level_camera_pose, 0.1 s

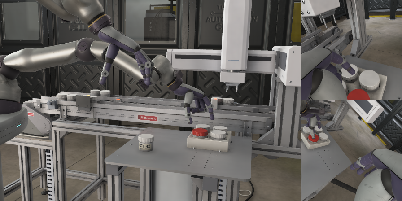R -71 98 851, 0 100 0, 100 0 9, 106, tips 16 -12 136, 28 115 137, 6 116 138, -18 116 134. L 192 272 1116, 22 91 -34, -87 3 -49, 48, tips 17 -3 137, 27 -98 139, 6 -36 99, -11 -31 88. Camera 378, 0 18 98, 100 -1 0
R482524463500600500600500509106t500500500i500500500m500500500r500500500 L548568529522591466413503451048t500500500i500500500m500500500r500500500

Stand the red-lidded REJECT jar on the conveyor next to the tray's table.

R482525463 L549570529523591465413503451048t500499500i500501500m500501500r500501500
